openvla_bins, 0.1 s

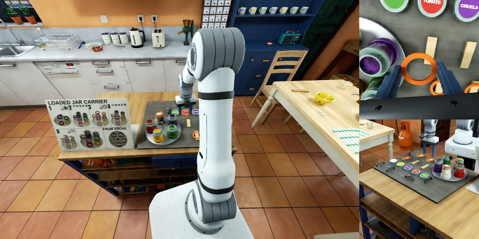R 35 -45 808, 0 68 74, 97 -17 16, 55. Camera 686, 0 -68 -73

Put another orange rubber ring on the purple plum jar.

117 128 126 128 128 128 123
